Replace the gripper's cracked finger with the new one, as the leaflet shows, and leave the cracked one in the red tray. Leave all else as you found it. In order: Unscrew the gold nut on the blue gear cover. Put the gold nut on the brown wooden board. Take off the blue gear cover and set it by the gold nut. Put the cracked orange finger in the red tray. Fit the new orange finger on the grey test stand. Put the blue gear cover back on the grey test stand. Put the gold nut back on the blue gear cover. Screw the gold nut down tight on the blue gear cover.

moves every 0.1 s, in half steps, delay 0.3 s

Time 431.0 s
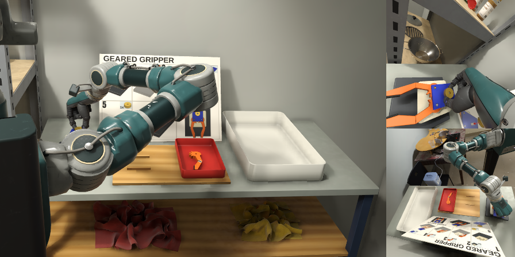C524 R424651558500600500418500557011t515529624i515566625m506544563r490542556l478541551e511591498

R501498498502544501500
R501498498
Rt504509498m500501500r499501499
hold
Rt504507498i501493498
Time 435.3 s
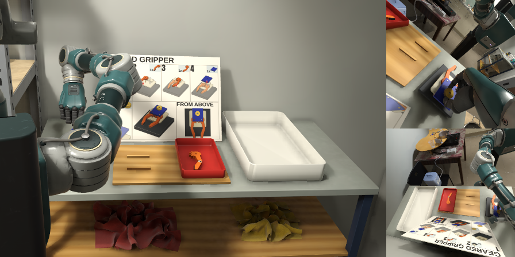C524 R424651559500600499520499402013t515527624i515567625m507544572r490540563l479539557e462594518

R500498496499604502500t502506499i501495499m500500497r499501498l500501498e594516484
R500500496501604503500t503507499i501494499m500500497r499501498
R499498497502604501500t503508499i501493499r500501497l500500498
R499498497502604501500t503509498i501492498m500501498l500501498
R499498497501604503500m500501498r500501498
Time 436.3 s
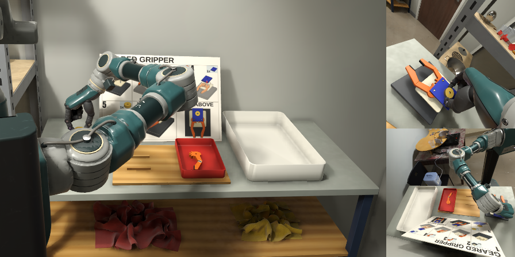C524 R424652559501600499402500481012t513529624i516566625m507545563r490543557l478542552e501595507

R499498497502580501500t505507498i501493498
R499498497501556503500t506508498i501492498e510494489
R497498494502528501500t506509498i501491498
hold
Rt503506499i501494499
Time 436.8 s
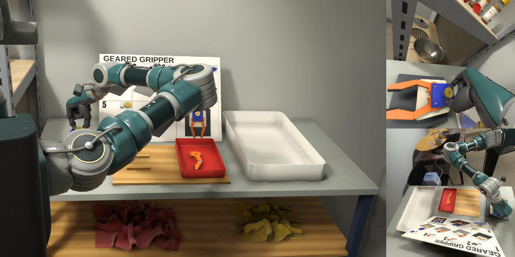C524 R424652559500600500417500555012t513529624i515566625m507545563r490543556l478542551e511590498

R499498497t502504499i500496499m500500502r500499501l501500501
Rt501503499i500497499m500500501l500500501
Rt500501500i500499500r500501500l500499500
Rt500499500i500501500m500500499r500501499l500500499e504512502
Rt500499500i500501500
Rt500499500i500502500
Rt500498500i500502500
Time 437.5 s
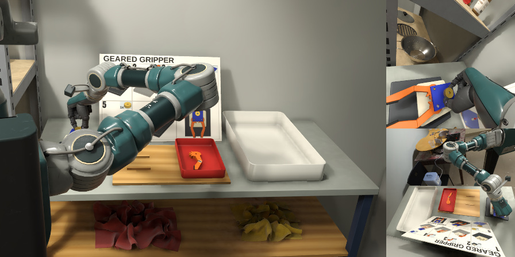C524 R424652559500600500424499565013t515528624i515567625m507545564r490543557l478541551e511590498

Rt500494500i500506500m500499503r500499502l500499501
Rt500488500i500511500m500499506r500498505l500499503
Rt500484500i500515500m500500506r500499504l501498506
Rm499500506r500497504
Rm499500505r500498504l500500502
Rm500500504l500500502
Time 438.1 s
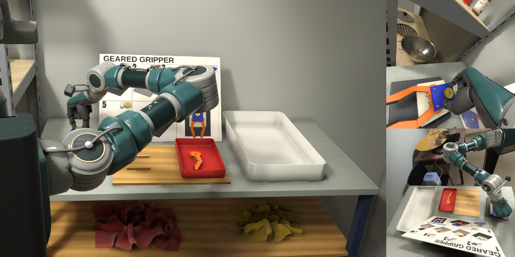C524 R424652559500600500424499565024t515520624i515575626m507544566r490542558l478541552e511591498

Rl501499502
Rr500500502l501499503
Rm500500501
hold
R499492497e502510501
R499474497e504514500
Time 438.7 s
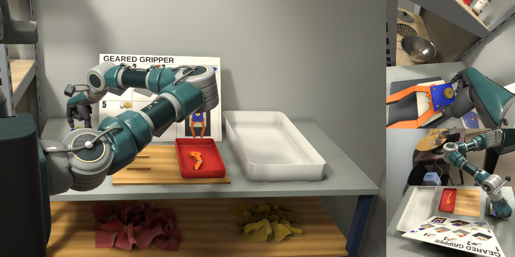C524 R424652559500600500424499565041t515508624i515585626m506544574r491540565l479539559e511591498

R501452494e506510497
R501430485
R501420471
R503424452
R506438440
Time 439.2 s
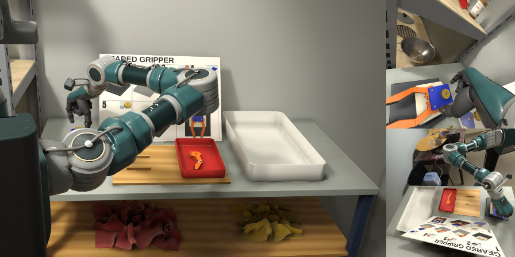C524 R424646558500600500424499565041t515508624i515585626m506544574r491540566l479539559e512593498

R508454441
R506470454
R500486473
hold
hold
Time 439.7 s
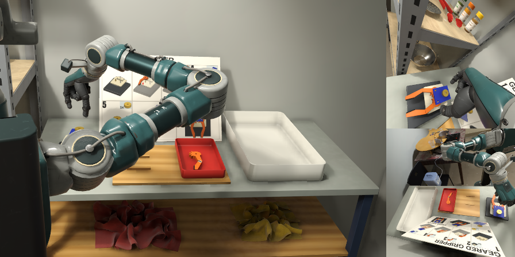C524 R426631548500600501424499565041t515508624i515585626m506544574r491540566l479539559e517592493

hold
hold
hold
hold
hold
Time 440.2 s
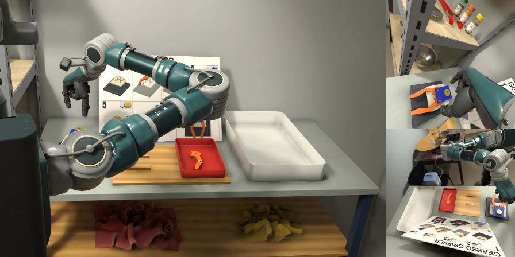C524 R426629545500600501424499565041t515508624i515585626m506544574r491540566l479539559e518592492

hold
hold
hold
hold
hold
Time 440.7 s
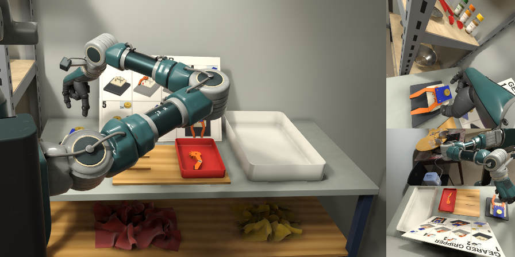C524 R426629545500600500424500565041t515508624i515585626m506544574r491540566l479539559e518592492

done
